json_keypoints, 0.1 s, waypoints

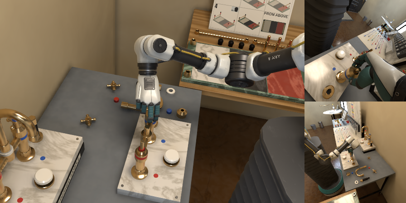R 405 -329 158, -1 0 -100, -3 100 0, 34, tips 15 20 124, 24 69 126, 6 69 125, -10 40 63, -21 39 57. Base. Camera 531 430 938, -12 -72 -69, -99 8 8
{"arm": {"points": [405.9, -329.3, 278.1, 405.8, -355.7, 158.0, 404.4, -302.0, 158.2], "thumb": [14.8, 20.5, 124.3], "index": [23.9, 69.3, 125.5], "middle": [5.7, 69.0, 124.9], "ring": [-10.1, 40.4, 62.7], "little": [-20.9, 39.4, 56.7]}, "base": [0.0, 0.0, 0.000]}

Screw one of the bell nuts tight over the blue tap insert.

{"arm": {"points": [405.7, -329.7, 277.9, 405.1, -348.6, 157.8, 404.8, -309.8, 158.0], "thumb": [17.2, 40.8, 119.3], "index": [22.7, 57.3, 122.5], "middle": [5.4, 59.2, 122.0], "ring": [-10.2, 40.5, 60.3], "little": [-20.5, 40.2, 55.3]}, "base": [0.0, 0.1, -0.001]}
